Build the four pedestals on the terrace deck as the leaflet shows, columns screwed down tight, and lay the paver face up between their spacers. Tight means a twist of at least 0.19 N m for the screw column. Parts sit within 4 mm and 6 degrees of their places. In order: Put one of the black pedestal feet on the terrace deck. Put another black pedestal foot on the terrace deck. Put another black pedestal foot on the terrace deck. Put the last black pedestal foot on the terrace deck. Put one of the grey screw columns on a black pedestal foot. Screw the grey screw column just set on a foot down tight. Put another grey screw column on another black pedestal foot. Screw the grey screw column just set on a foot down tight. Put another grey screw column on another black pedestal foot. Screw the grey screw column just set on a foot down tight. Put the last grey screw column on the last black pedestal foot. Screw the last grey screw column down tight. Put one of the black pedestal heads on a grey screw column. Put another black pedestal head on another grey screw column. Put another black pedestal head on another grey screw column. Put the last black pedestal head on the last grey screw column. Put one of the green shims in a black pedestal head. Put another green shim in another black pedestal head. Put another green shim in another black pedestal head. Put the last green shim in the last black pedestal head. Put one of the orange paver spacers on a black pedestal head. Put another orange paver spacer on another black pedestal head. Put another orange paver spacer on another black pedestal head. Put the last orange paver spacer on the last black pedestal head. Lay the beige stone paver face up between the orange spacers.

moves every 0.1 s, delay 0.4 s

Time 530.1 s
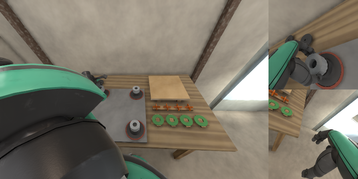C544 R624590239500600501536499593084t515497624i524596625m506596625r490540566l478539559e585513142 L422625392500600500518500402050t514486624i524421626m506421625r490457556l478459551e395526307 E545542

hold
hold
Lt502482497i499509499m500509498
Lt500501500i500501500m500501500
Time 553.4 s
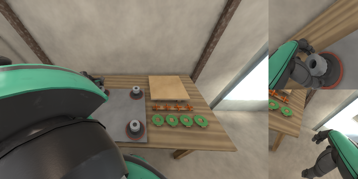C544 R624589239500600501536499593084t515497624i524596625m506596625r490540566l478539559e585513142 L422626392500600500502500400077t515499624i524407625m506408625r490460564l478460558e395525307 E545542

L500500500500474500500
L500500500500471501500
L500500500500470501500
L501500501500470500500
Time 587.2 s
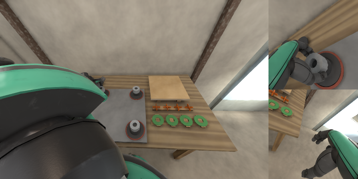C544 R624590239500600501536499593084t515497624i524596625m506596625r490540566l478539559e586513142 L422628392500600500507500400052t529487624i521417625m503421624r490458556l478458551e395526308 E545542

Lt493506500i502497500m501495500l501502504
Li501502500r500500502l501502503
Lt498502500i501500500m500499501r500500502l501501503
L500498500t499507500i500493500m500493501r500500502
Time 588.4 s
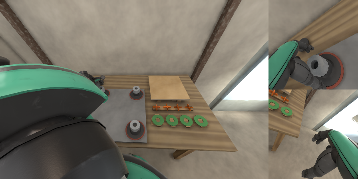C544 R624590239500600501536499593084t515497624i524596625m506596625r490540566l478539559e586513142 L422623392500600500506500400096t515512623i523396625m506394625r490460566l479461559e394524306 E545542

L511467511500491500500
L511471512500490500500
L511475512500490500500
L510480510500491500500
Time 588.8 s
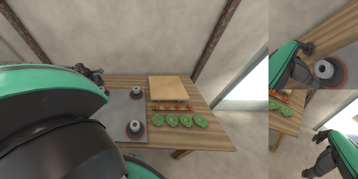C544 R624590239500600501536499593084t515497624i524596625m506596625r490540566l478539559e586513142 L423610393500600500507500400096t515513623i523396625m506394625r490460566l479461559e393520302 E545542

L507484508500493500500
L504490506500495500500
L503494504
L501497502500499501500
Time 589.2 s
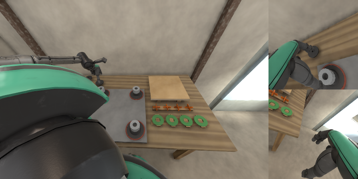C544 R624590239500600501536499593084t515497624i524596625m506596625r490540566l478539559e586513142 L428598398500600500521500402096t515513623i523396625m506394625r490460566l479461559e394520304 E545542

hold
hold
hold
hold
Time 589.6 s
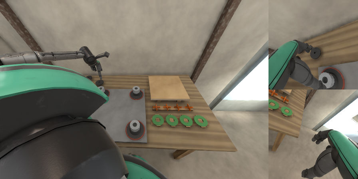C544 R624590239500600501536499593084t515497624i524596625m506596625r490540566l478539559e586513142 L430593401500600500529500404096t515513623i523396625m506394625r490460566l479461559e395520306 E545542

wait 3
B498502497
B493506493
B486510488
B480515483
L497500499500500499500 B474520477
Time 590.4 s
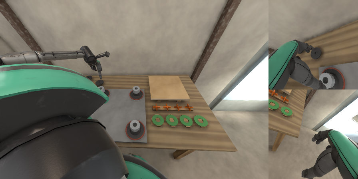C544 R624590239500600501536499593084t515497624i524596625m506596625r490540566l478539559e586513142 L430593401499600500529500404096t515513623i523396625m506394625r490460566l479461559e395520306 E545542

B469525473
B466528469
B464530467
B462531465
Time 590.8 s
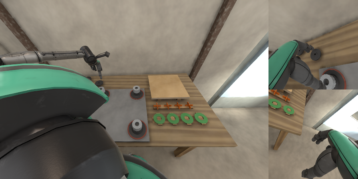C544 R623590239500600501536499593084t515497624i524596625m506596625r490540566l478539559e587513143 L430593401499600500529500404096t515513623i523396625m506394625r490460566l479461559e395520306 E545542

B461531465
B461531466
B463530467
B466527470
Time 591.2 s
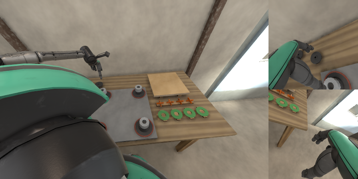C544 R624590239500600501536499593084t515497624i524596625m506596625r490540566l478539559e589513144 L430593401500600500529500404096t515513623i523396625m506394625r490460566l479461559e397520306 E545542

B470523474
B475520478
L502499500 B481515483
B488510489
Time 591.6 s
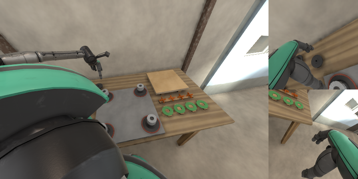C544 R624590239500600501536499593084t515497624i524596625m506596625r490540566l478539559e589513144 L430593401500600500529500404096t515513623i523396625m506394625r490460566l479461559e397520306 E545542

B494505494
B495503496
B490505494
B483509489
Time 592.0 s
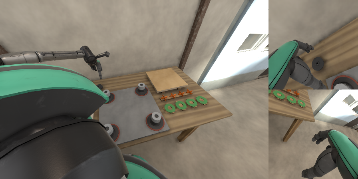C544 R624590239500600501536499593084t515497624i524596625m506596625r490540566l478539559e588513143 L430593401500600500529500404096t515513623i523396625m506394625r490460566l479461559e396520306 E545542

B475514484
B468518479
B462522475
B459524473
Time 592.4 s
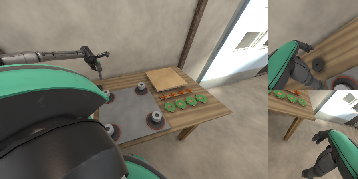C544 R623591239499600501536500593084t515497624i524596625m506596625r490540566l478539559e585513142 L430593401499600500529500404096t515513623i523396625m506394625r490460566l479461559e394520306 E545542

B456525471
L500500500 B454526469
B454527469
B456526471
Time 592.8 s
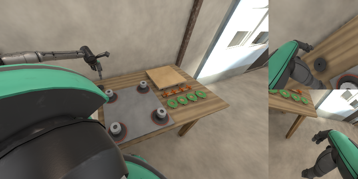C544 R624590239500600501536499593084t515497624i524596625m506596625r490540566l478539559e589513144 L430593401500600500529500404096t515513623i523396625m506394625r490460566l479461559e397520306 E545542

B459523473
B463521476
B469518480
B476514484
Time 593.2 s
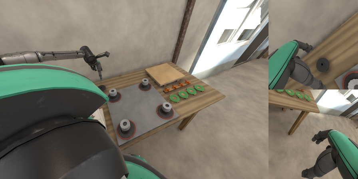C544 R624590239500600501536499593084t515497624i524596625m506596625r490540566l478539559e589513144 L430593401500600500529500404096t515513623i523396625m506394625r490460566l479461559e397520307 E545542

B484509489
B491504494
hold
hold
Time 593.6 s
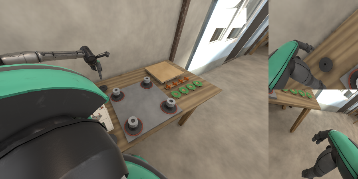C544 R624590239500600501536499593084t515497624i524596625m506596625r490540566l478539559e588513144 L430593401500600500529500404096t515513623i523396625m506394625r490460566l479461559e397520307 E545542

hold
hold
hold
hold
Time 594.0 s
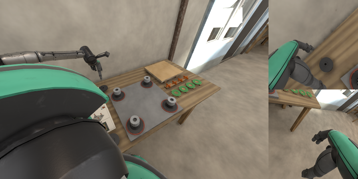C544 R624590239500600501536499593084t515497624i524596625m506596625r490540566l478539559e586513142 L430593401500600500529500404096t515513623i523396625m506394625r490460566l479461559e395520307 E545542

hold
hold
hold
hold
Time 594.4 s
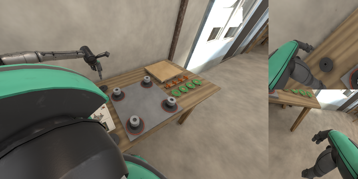C544 R624590239500600501536499593084t515497624i524596625m506596625r490540566l478539559e586513142 L430593401500600500529500404096t515513623i523396625m506394625r490460566l479461559e395520306 E545542

hold
hold
hold
E506506
E520518
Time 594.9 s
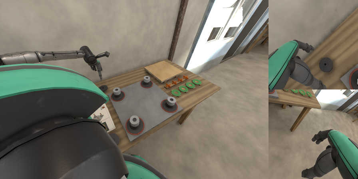C544 R624590239500600501536499593084t515497624i524596625m506596625r490540566l478539559e585513142 L430593401500600500529500404096t515513623i523396625m506394625r490460566l479461559e395520306 E545542

E531526
E528523
hold
hold
hold
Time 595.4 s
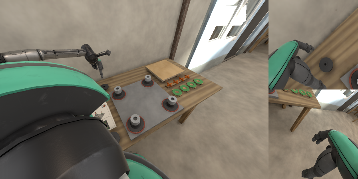C546 R624590236500600501538499592084t515497624i524596625m506596625r490540566l478539559e583513141 L434593403500600500527500404096t515513623i523396625m506394625r490460566l479461559e397520309 E546543

hold
hold
hold
hold
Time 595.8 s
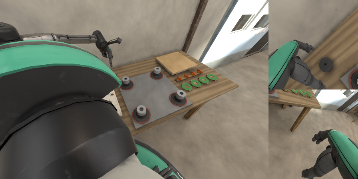C550 R624588225500600501547499588084t515497624i524596625m506596625r490540566l478539559e574512134 L451591409500600500517500402096t515513623i523396625m506394625r490460566l479461559e404519320 E552548

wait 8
L499502501e501496503
L498505503
L495509506
L493516508
L491521512500499500500
L490526514
